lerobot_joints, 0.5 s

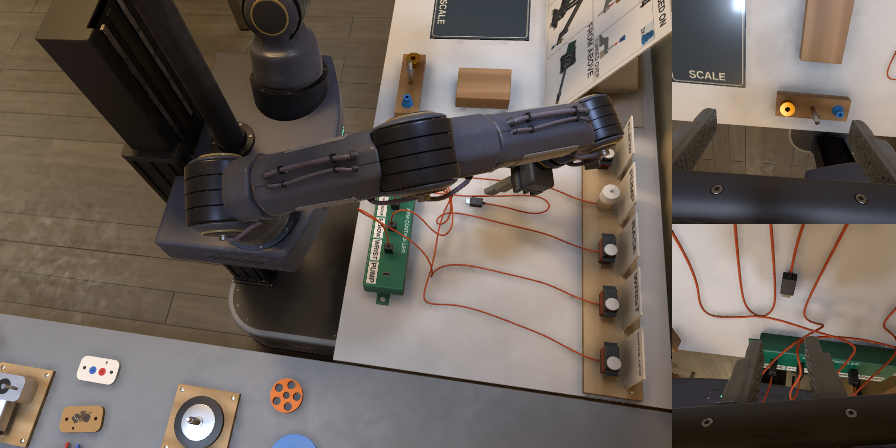R joints -10 66 12 61 -15 92 18, 474 -35 107, -56 2 -83, 16 -98 -14, 34. L joints 3 3 -1 104 -21 73 3, 379 306 281, 0 0 -100, 0 -100 0, 110. Torso joints 530. Base. Camera 421 -554 1009, -21 40 -89, 97 17 -15
{"right_j1.pos": -10.4, "right_j2.pos": 65.8, "right_j3.pos": 11.7, "right_j4.pos": 61.2, "right_j5.pos": -14.5, "right_j6.pos": 92.2, "right_j7.pos": 17.7, "right_grip.pos": 31, "left_j1.pos": 2.6, "left_j2.pos": 3.1, "left_j3.pos": -1.0, "left_j4.pos": 103.9, "left_j5.pos": -21.0, "left_j6.pos": 72.8, "left_j7.pos": 2.6, "left_grip.pos": 100, "t1.pos": 530.0, "forward.pos": 0.0, "left.pos": 0.0, "turn_left.pos": 0.0}

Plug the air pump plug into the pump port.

{"right_j1.pos": -10.4, "right_j2.pos": 78.7, "right_j3.pos": 7.6, "right_j4.pos": 49.1, "right_j5.pos": -11.9, "right_j6.pos": 98.4, "right_j7.pos": 26.0, "right_grip.pos": 31, "left_j1.pos": 2.6, "left_j2.pos": 3.1, "left_j3.pos": -1.1, "left_j4.pos": 103.9, "left_j5.pos": -20.9, "left_j6.pos": 72.8, "left_j7.pos": 2.6, "left_grip.pos": 100, "t1.pos": 530.1, "forward.pos": 0.1, "left.pos": 0.0, "turn_left.pos": 0.0}
